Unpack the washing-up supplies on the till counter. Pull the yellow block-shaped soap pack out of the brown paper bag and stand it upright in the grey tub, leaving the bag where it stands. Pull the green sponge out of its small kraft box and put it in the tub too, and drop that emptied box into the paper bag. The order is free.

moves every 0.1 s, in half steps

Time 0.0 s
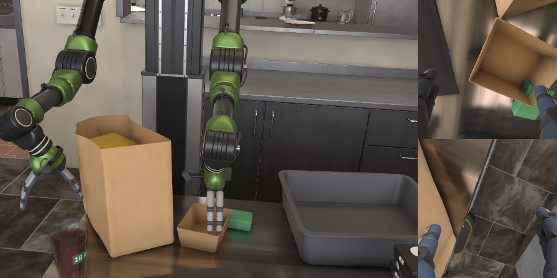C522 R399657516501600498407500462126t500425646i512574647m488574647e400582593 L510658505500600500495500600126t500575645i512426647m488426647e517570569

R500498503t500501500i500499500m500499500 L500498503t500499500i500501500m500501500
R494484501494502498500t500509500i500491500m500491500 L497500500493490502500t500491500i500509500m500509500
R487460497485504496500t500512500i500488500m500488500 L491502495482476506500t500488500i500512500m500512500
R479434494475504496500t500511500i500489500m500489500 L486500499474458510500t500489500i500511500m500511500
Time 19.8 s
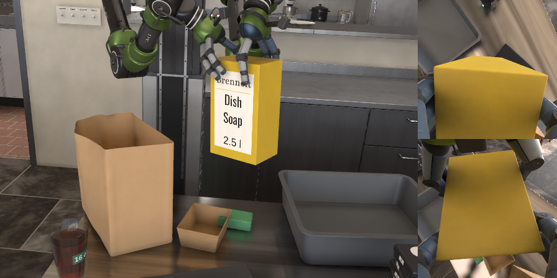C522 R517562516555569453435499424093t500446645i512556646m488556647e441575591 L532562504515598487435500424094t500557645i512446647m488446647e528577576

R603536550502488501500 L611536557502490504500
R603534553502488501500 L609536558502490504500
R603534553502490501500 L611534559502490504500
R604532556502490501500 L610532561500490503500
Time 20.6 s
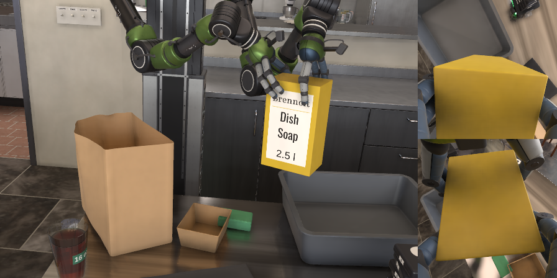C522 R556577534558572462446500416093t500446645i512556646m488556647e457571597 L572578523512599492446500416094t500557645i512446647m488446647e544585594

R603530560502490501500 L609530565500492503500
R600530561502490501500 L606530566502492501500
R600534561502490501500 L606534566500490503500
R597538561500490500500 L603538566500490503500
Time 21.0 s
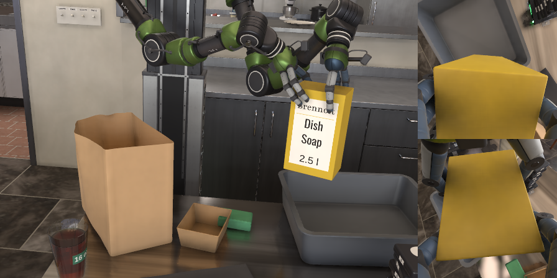C522 R574584543559574466450500413093t500446645i512556646m488556647e466566600 L591585533511599494451500413094t500557645i512446647m488446647e550587601

R592542557500490500500 L597542564500492503500
R582550554500492500500 L587548558500494500500
R567556548501494498500 L572556551500494500500
R546560536501496498500 L550560537
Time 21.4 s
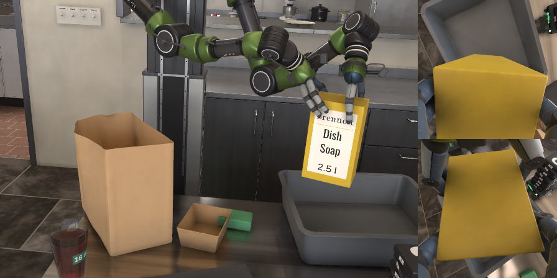C522 R588592550559574469454500411093t500446645i512556646m488556647e474559602 L605594541510599495454500411094t500556645i512446647m488446647e553588607

R524562524 L529560525
R507556513 L512554514
R498548509 L501546508
R493528505498498499500 L496526505
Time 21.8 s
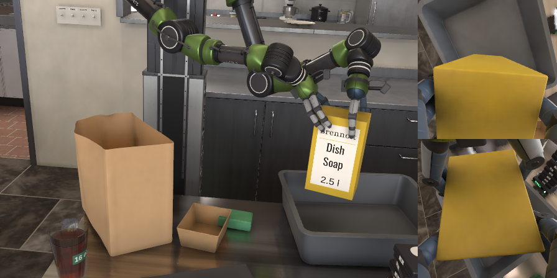C522 R592605552560574470455500411093t500446645i512556646m488556647e477555602 L609607544510599495455500411094t500556645i512446647m488446647e551590611

hold
L495494506
hold
hold
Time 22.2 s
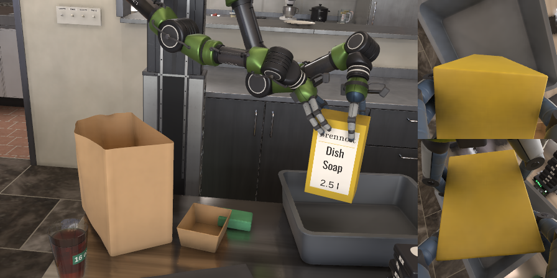C522 R592606552560574470455500410093t500446645i512556646m488556647e478554602 L609608544510599495455500410094t500557645i512446647m488446647e550590612

hold
R492492504 L495492503
R492504504e504504495 L495502503e507510495
R492520504e504522495 L495520503e507528495
R492540507e504538495 L495538506e507544495
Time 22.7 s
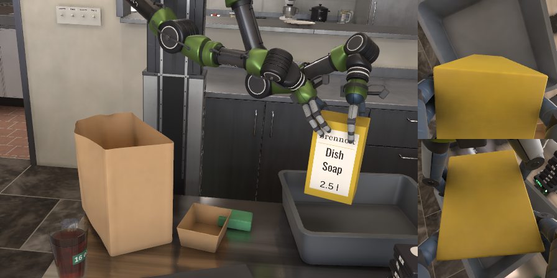C522 R592608552560574470455500410093t500446645i512556646m488556647e478556602 L609610544510599495455500410094t500557645i512446647m488446647e550592612

R493554505e507540495 L496552505e504552498
R493552505e507542495 L496550505e504552498
R493548505e507542495 L496548505e505552497
R492544507e504544495 L496544505e507552495
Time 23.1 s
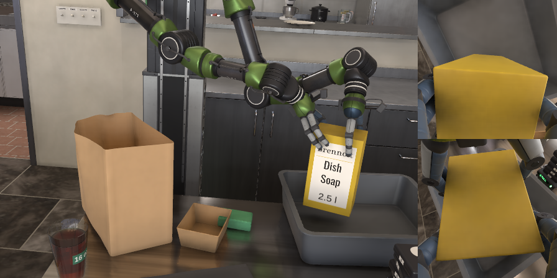C522 R592619552560574470456500410093t500446645i512556646m488556647e478565601 L609620544510599495455500410094t500557645i512446647m488446647e550601612

R492542507e504544495 L495542506e507550495
R492540507e504544495 L495540506t500465498m500529498e507550495
R492540507e504544495 L496538505e507550495
R492534504e502546497 L496534505e511548493
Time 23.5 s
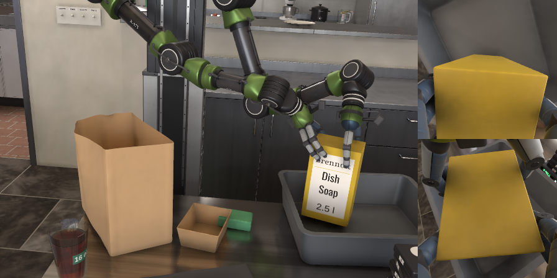C522 R592627552560574470455500410093t500446645i512556646m488556647e478574601 L609629544510599495455500410094t500556645i512446647m488446647e550610612

R492524504e502542497 L496522505e512542491
hold
hold
hold
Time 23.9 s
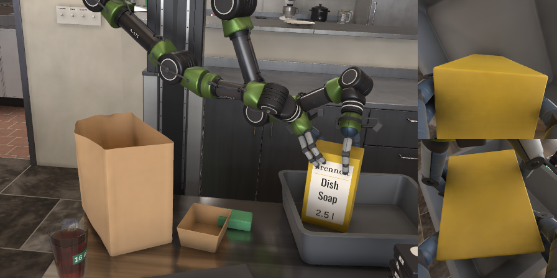C522 R592632552560574470456500410093t500446645i512556646m488556647e478580602 L609633544510599495456500410094t500556645i512446647m488446647e550616612

R493490505
hold
hold
R495496503t500521500i500484501m500483501 L496498505500500500500t500481501i500516500m500516500
Rt500502500i500498500m500498500 Lt500498500i500501500m500502500
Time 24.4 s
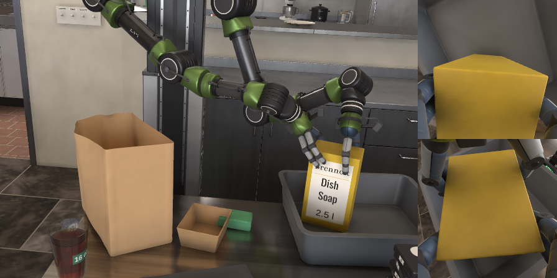C522 R592632552560574470456500410094t500445645i512557646m488557647e478580602 L609633544511599495456500410094t500557645i512446647m488446647e550616612

Rt500499500i500501500m500501500 Lt500501500i500499500m500499500
Rt500497500i500502500m500502500 L496496505t500502500i500497500m500497500
Rt500497500i500503500m500503500 Lt500503500i500496500m500496500
Rt500492500i500507500m500507500 Lt500506500i500493500m500492500
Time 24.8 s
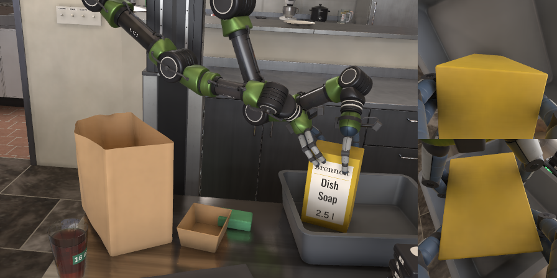C522 R592631552561574470456500410101t500442645i512559646m488560647e478579601 L609633544511599495456500410102t500561645i512442647m488442647e550616612

Rt500490500i500510500m500510500 Lt500509500i500491500m500491500
Ri500506500m500506500
Ri500502500m500502500 Lt500503501
hold
Rt500500501 Lt500498500
hold
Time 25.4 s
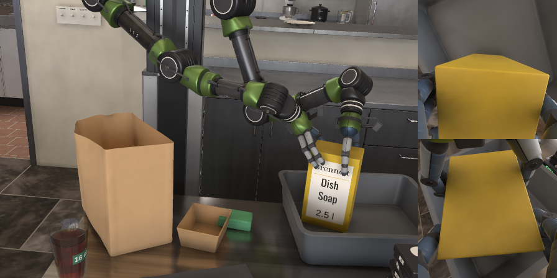C522 R592631552560574470456500410117t500432645i512566646m488567647e478579601 L609633544510599495456500410116t500567645i512434647m488434647e551616612

hold
Rt500501500
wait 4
R493496505 L496496502
R491496505 L493496502
hold
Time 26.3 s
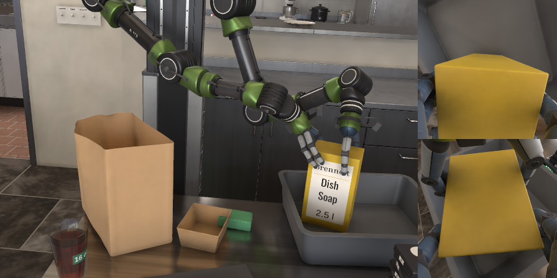C522 R591631553560574470456500410116t500433645i512566646m488567647e478580601 L609633544510599495456500410116t500567645i512434647m488434647e550616612

hold
hold
hold
R489458507 L493458505
R478420508 L487418507
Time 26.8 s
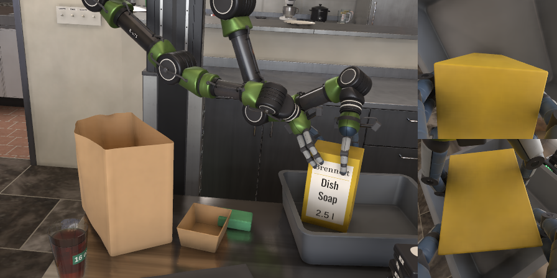C522 R591630553560574470456500410116t500433645i512566646m488567647e477581602 L608632544510599495456500410116t500567645i512434647m488434647e550616612

R456388501503502500500 L474384510496498499500
R436386488504504498500 L460380509494494498500
R412408466508506499500 L441396507490490497500
R393438449510508503500 L424422503488488496500
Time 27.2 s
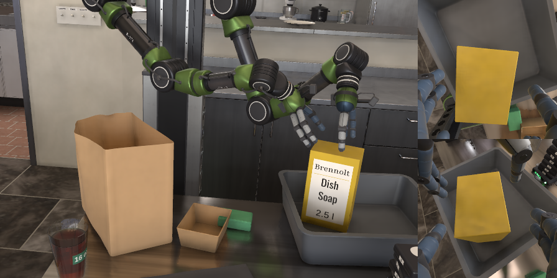C522 R582613551560574470454502411116t500433645i512566646m488566647e471588602 L603614545512599492458498409116t500567645i512434647m488434647e553614609

R383478436511512511500 L408460501488484496500
R378512435511516519500 L393490500490484497500
R381540437510520526500 L387518498492484501500
R383558441509522530500 L384536498495484503500
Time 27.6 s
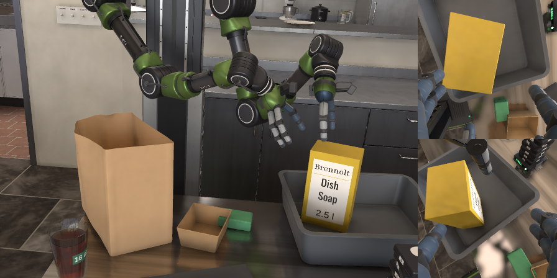C522 R563613540552580471447503415116t500433645i512566646m488567647e463592598 L587610545515598487466493406116t500567645i512434647m488434647e543618612

R386566444510522533500 L388554496498486506500
R388572448511522534500 L393566494501486508500
R388576448513524536500 L398578491503488510500
R392578450513524536500 L402588489504490511500
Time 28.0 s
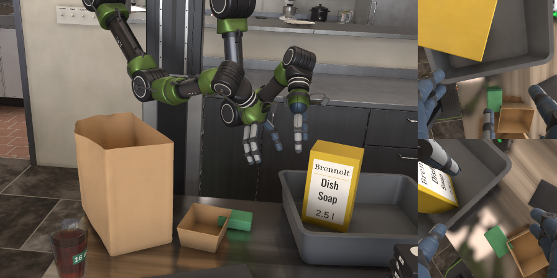C522 R544625531532590471437497423116t500433645i512566646m488566647e458594595 L569620543512599488474492404116t500567645i512434647m488434647e530622622

R392578453512522537500 L406596487506490512500
R392580453512522537500 L407602485509492512500
R393582459511520534500 L408606484509492512500
R394586463512518530500 L407610483509494512500
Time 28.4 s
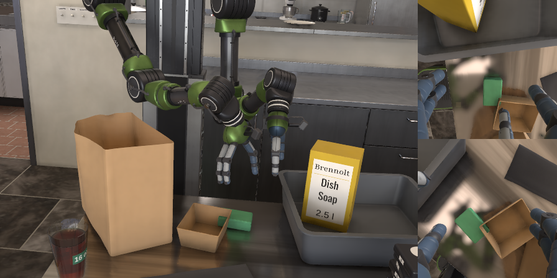C522 R526638523509596475429489431116t500433645i512566646m488566647e454594592 L554637541506600494480495402116t500567645i512434647m488434647e523623631

R399588469509514525500 L407610483508494509500
R405586476507510521500 L408608484507496508500
R421578484503506515500 L417598486506498505500
R438564492501504511500 L429582490505498504500
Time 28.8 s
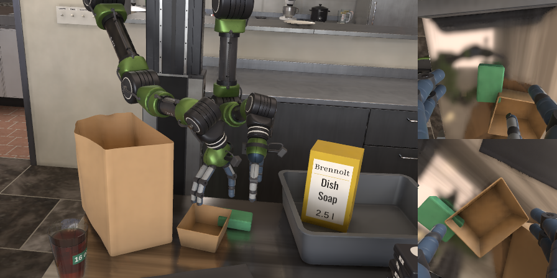C522 R509653518495598480426483435116t500433645i512566646m488566647e450595590 L539655538501600499483499402116t500567645i512434647m488434647e521623637

R461542498 L454554494
L476526499500500503500
hold
hold
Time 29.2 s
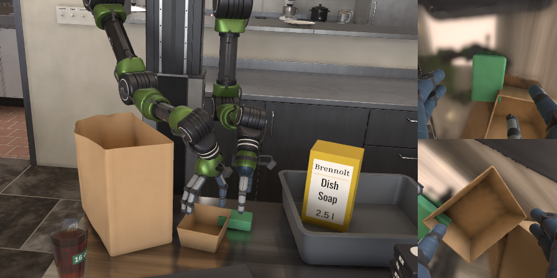C522 R505658518492598480426481436116t500433645i512566646m488566647e448596590 L533662537500600500483500401116t500567645i512434647m488434647e521623638

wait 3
R499498502
hold
hold
R500506503t500504500i500495500m500496500 L498506503t500495500i500504500m500504500
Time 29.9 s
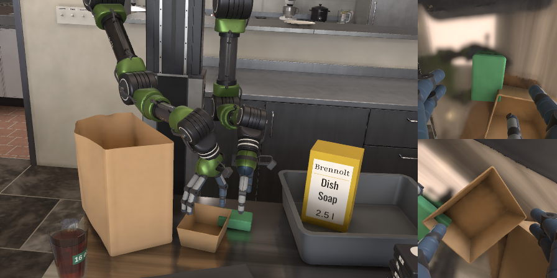C522 R505659517492598480426481436116t500433645i512566646m488566647e448596590 L533662537500600500483500401116t500567645i512434647m488434647e521623638

R500516503t500512500i500487500m500488500 L496514502t500487500i500511500m500512500
R501530506t500512500m500488500 L495526503500498500500t500487500i500511500m500512500
R501542506t500512500i500488500m500488500 L493536502t500493500i500511500m500511500
R501554506t500512500i500488500m500488500 L492546504t500495500i500504500m500505500
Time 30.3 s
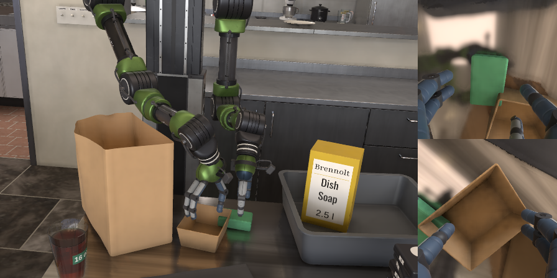C522 R505664518492598480426481436089t500447646i512552646m488553647e449595589 L532667537500600500484500401091t500555645i512446647m488447647e521623638

R501562506t500512500i500488500m500488500 L492554504i500504500m500503500
R501564506500500500500t500504500i500496500m500497500 L492556504498498499500t500493500m500503500
R501560506t500515499i500488500m500489500 L495554503t500499500m500501500
R500548503t500502500i500498500m500498500 L495544503
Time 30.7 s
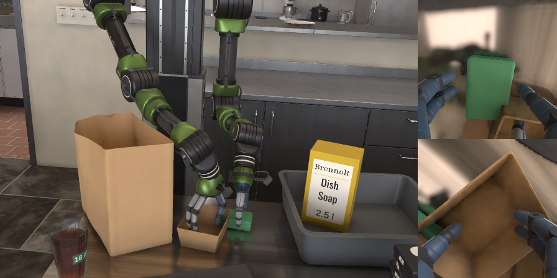C522 R506675518492598480426481436066t500459645i512541647m488543647e450592587 L531676537500600500485500401084t500550645i512448647m488450647e521623640

R499536504t500513498i500489499m500489499 L496534502
R499520502t500496500i500502500m500501500 L496520502
Rm500501500
hold
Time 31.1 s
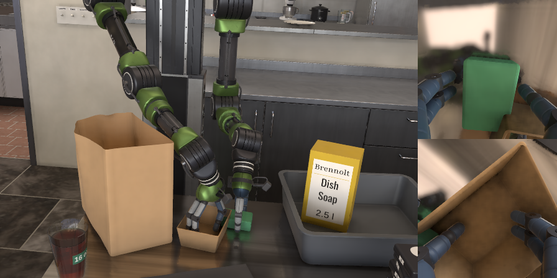C522 R506678518492598480426481436065t500459645i512540646m488541647e452589585 L531680537500600500485500401086t500552645i512449647m488449647e521623640

R498498503
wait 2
Lt500494500i500504500m500505500
hold
Li500504500m500505500
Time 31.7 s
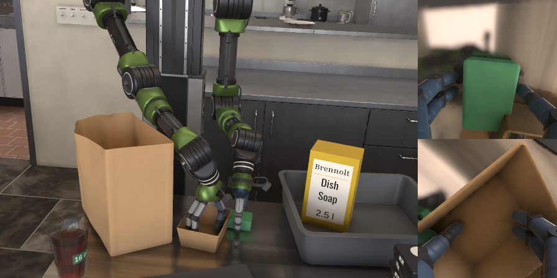C522 R506678518492598480426481436067t500457645i512542646m488541647e452590585 L531680537500600500485500401079t500548645i512451647m488452647e521623640

Lt500495500i500505500m500505500
Lt500495500m500505500
Lt500495500i500505500m500505500
Lt500495500i500505500m500505500
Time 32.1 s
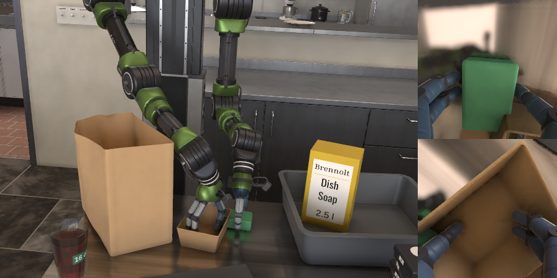C522 R506678518492598480426481436067t500457645i512542646m488541647e452590585 L531680537500600500485500401068t500542645i512456647m488458647e521623640

Lt500495500i500505500m500505500
Lt500495500i500505500m500505500
Lt500495500i500505500m500505500
Lt500495500i500505500m500505500
Lt500495500i500505500m500505500
Lt500495500i500505500m500505500
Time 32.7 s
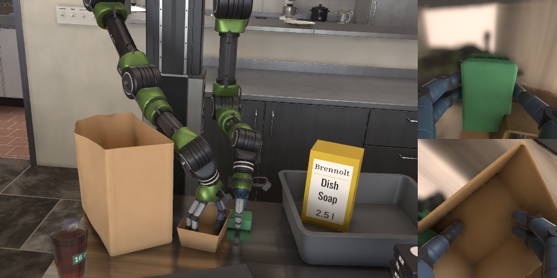C522 R506678518492598480426481436067t500457645i512542646m488541647e452590585 L531680537500600500485500401056t500536646i512463647m488464647e521623640

Lt500495500i500505500m500505500
Lt500495500i500505500m500505500
Lt500495500i500505500m500505500
Lt500500499i500506500m500506500
hold
Li500506499m500506499
Lt500499500i500506499m500506499
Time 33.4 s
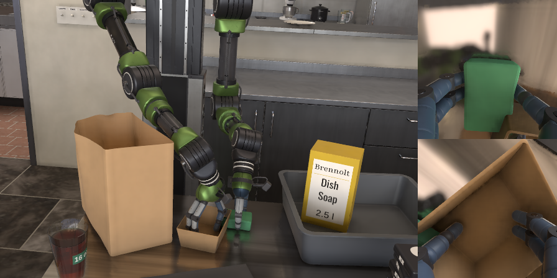C522 R506678518492598480426481436067t500457645i512542646m488541647e452590585 L531680537500600500485500401054t500538645i512466647m488467647e521623640

Lt500500501i500506499m500506499
hold
Lt500499500i500506500m500506500
Lt500500499
Li500506500m500506500
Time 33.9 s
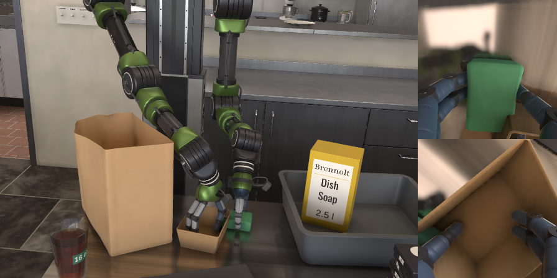C522 R506678518492598480426481436067t500457645i512542646m488541647e452590585 L531680537500600500485500401054t500541646i512470647m488471647e521623640

Li500506499m500506499
Lt500499500i500507499m500507499
Lt500499500
Lm500506499
Rt500499500 Lt500499500i500506499m500506499
Lt500499500m500506499
Lt500499500i500506499
Lt500499500m500506499
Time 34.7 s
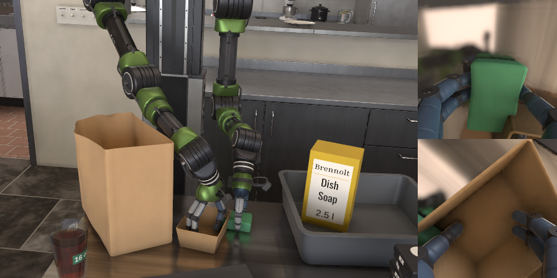C522 R506678518492598480426481436067t500457645i512542646m488541647e452589585 L531680537500600500484500401053t500546645i512476647m488476647e521623640

Lt500499500i500506500
Lt500499500m500506500
Rt500498500 Lt500499500i500506499
Rt500498501 Lt500499500i500507499m500506499
Lt500499500i500508499m500508499
Lt500499500m500508499
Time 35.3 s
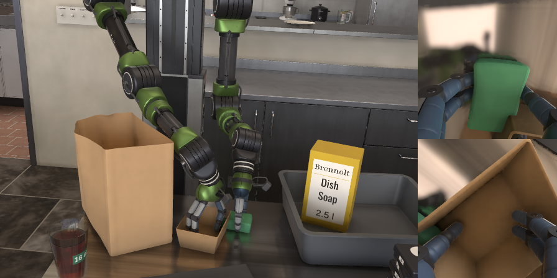C522 R506678518492598480426481436067t500457646i512542646m488541647e452589585 L531680537500600500484500401052t500548645i512480648m488479648e521623640

Lt500499500i500507499
L499498502t500499500i500508499m500508499
Rt500498499 Li500508499m500508499
Li500508499m500509499
Lt500499500i500509498m500504498
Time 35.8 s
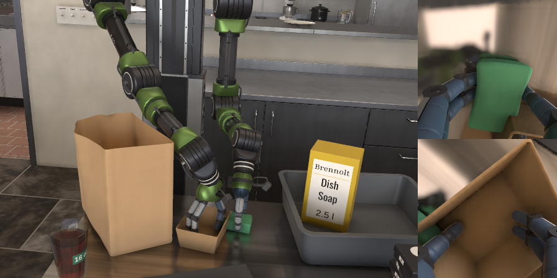C522 R506678518492598480426481436067t500457646i512542646m488541647e452589585 L531680537500600500484500401050t500550645i512484648m488483648e521623640

Li500509498m500503498
Li500504498m500505498
Lt500485500i500512495m500514495
Rt500499500 Lt500472497i500520491m500523491
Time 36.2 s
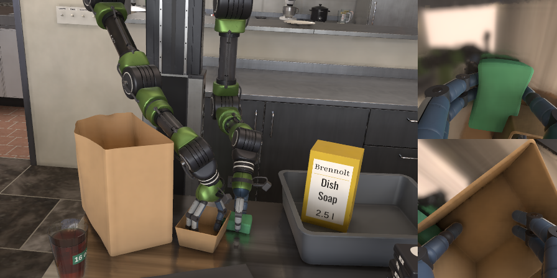C522 R506678518492598480426481436068t500457645i512542646m488541647e452589585 L531680537500600500484500401044t500547645i512487647m488486647e521623640

Lt500464493i500526487m500528487
Lt500468492i500525488m500526488
Lt500472492i500523489m500524489
Lt500475493i500521491m500523490
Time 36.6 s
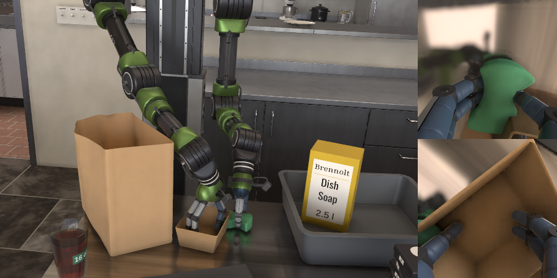C522 R506678518492598480426481436068t500457645i512542646m488541647e452589585 L531680537500600500484500401017t500532643i512499643m488497644e521623640

Li500520491
Lt500475493i500521490m500522490
Lt500475492i500522488m500523488
L499496502t500474492i500522488m500524488
L498482503i500523488m500524487
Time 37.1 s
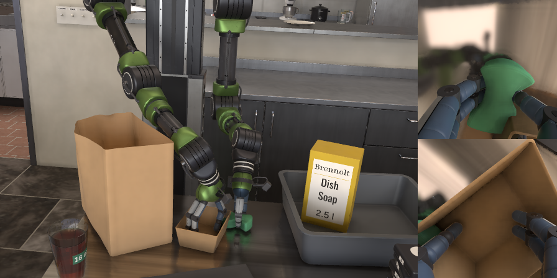C522 R506678518492598480426481436068t500457645i512542646m488541647e452589585 L531680537500600500484500401014t500531643i512500645m488499646e521623640

L498466506
L497452508t500473492m500524486
L497446508t500473491i500522486
L495444506
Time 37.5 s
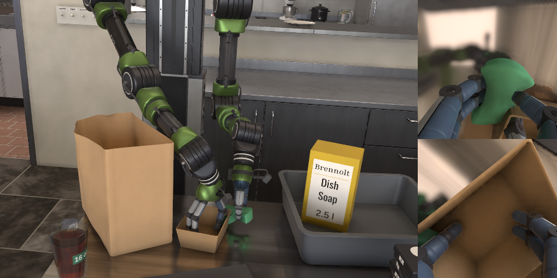C522 R506678518493598480426482436068t500456645i512542646m488541647e452589585 L531673538500600500484500401014t500531644i512501646m488499647e520623641

Rt500500501 L493442505
L490440503
L490440503
L489436501
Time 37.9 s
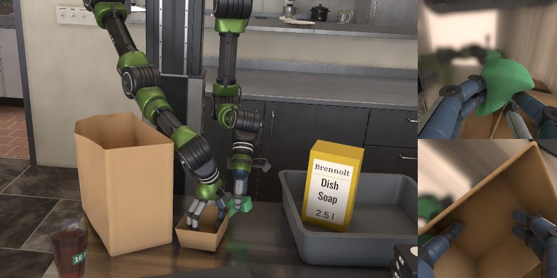C522 R506677518493598481426483435067t500457646i512542646m488541647e452589585 L530665539501600500485500401014t500532644i512501646m488499647e521623640

L487434500i500521487
L486434499t500471490
L486436499
L486438499
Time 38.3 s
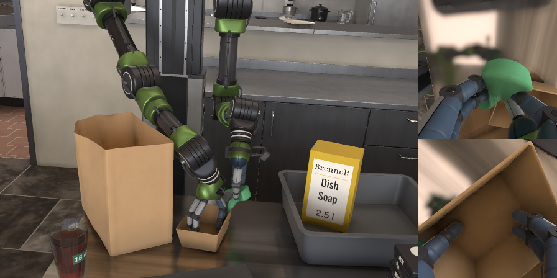C522 R507677518494598481426483435068t500456646i512542646m488541647e452589585 L528656538501600500485501401015t500533644i512501646m488500647e521623639

Rt500501500 L486436499
L483440499
L484444500
Rt500502500 L488458499
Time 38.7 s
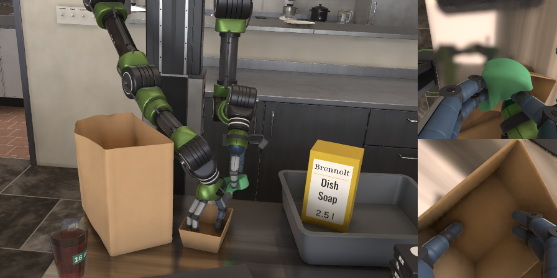C522 R506678518493598481426482436068t500457646i512542646m488541647e452589585 L526646538501600500485500401015t500532644i512501646m488500646e521623635

hold
L496492502
hold
Rt500499500
hold
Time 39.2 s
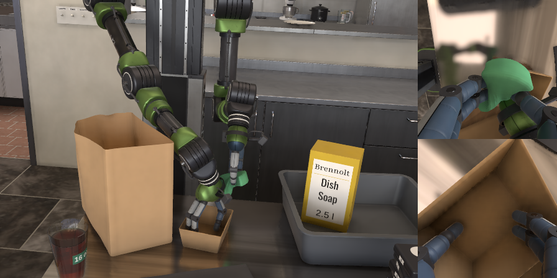C522 R506678518493598481426482436067t500457646i512542646m488541647e452589585 L525644538500600500485500401015t500532644i512501646m488500647e521623634

Rt500507500i500492500m500492500 L512494497497498498500
Rt500512500i500488500m500488500 L541488487491492493500
R498486503t500512500i500488500m500488500 L576480478484488488500
R496458502497504500500t500507499i500495500m500495500 L603472469481484482500
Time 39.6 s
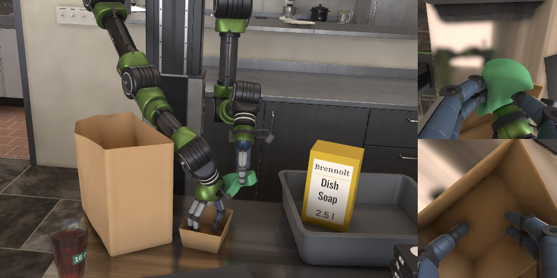C522 R506677518492598481426482436046t500468646i512531647m488531647e452590585 L533643535505600495489496401015t500532644i512501646m488500646e522623634

R495436503493510499500t500502500i500498500m500498500 L620470467480484480500
R495428506485522496500t500508498i500494499m500494499 L627470465485484478500
R497438510481530492500t500516496i500487497m500487497 L631478463489486476500
R497452513477536487500t500503500i500497500m500497500 L631480463493486477500
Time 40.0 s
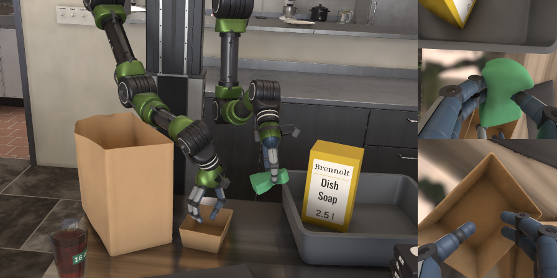C522 R505667519492596474418479447028t500478643i512523645m488523645e447599594 L554638528518598488496488401014t500532644i512501646m488500646e523623629

R497464513477538484500t500495502i500503501m500503501 L631482460496486476500
R494474513475538483500 L632486459500484477500
R493480515476538481500t500494501 L627502458506482477500
R490482515475538480500 L620528457513482477500
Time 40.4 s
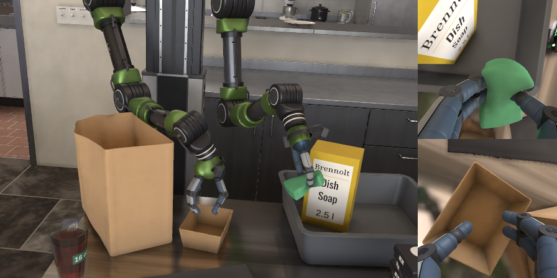C522 R505663520494593464408481466040t500471646i512528647m488528647e441609604 L574637522529595489503488401014t500532644i512501646m488500646e528622619

R489484514476538479500 L606558459517482478500
R484486513477536477500 L584586464518484481500
R482488514479536476500 L559600473515486484500
R479490517479534476500 L538598484510490490500
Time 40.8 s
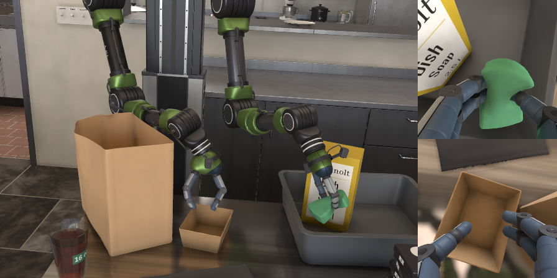C522 R503660522497588453401492491042t500470646i512529647m488529647e435615615 L591651515540592503513498401014t500532644i512501646m488500646e533619609

R478490518479534476500 L522586492508494493500
R475492519479534476500 L514572498
R471496518477536474500 L509564502
R467502520477536474500 L508556503
